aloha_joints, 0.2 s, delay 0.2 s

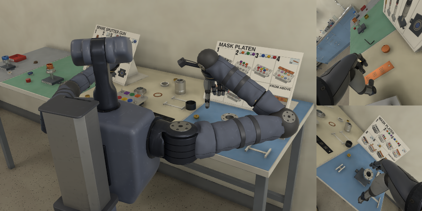R joints 86 53 -51 128 74 -107 65, 449 -204 196, 0 0 -100, 100 0 0, 96, tips 15 -12 123, 21 106 124, 4 106 125, -13 107 122, -28 104 102. L joints 78 35 -60 55 30 -105 90, 671 440 49, 0 0 -100, -11 -99 0, 28, tips 16 -17 107, 16 -77 107, 6 -43 74, -10 -40 66, -22 -39 60. Torso joints 555. Base. Camera -704 -544 785, 80 40 -45, 42 -91 -5
[1.354, 0.608, -1.043, 0.960, 0.525, -1.838, 1.564, 0.29, 0.016, -0.017, 0.107, 0.016, -0.077, 0.107, 0.006, -0.043, 0.074, -0.010, -0.040, 0.066, -0.022, -0.039, 0.060, 1.503, 0.925, -0.889, 2.239, 1.288, -1.876, 1.127, 1.00, 0.015, -0.012, 0.123, 0.021, 0.106, 0.124, 0.004, 0.106, 0.125, -0.013, 0.107, 0.122, -0.028, 0.104, 0.102, 0.555, 0.000, 0.000, 0.000]

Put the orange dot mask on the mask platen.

[1.351, 0.603, -1.041, 0.949, 0.517, -1.840, 1.586, 0.29, 0.016, -0.017, 0.107, 0.016, -0.077, 0.108, 0.006, -0.043, 0.074, -0.010, -0.040, 0.065, -0.021, -0.039, 0.059, 1.503, 0.925, -0.889, 2.239, 1.288, -1.875, 1.127, 1.00, 0.015, -0.012, 0.123, 0.021, 0.106, 0.124, 0.004, 0.106, 0.125, -0.013, 0.107, 0.122, -0.028, 0.104, 0.102, 0.555, 0.000, 0.000, 0.000]
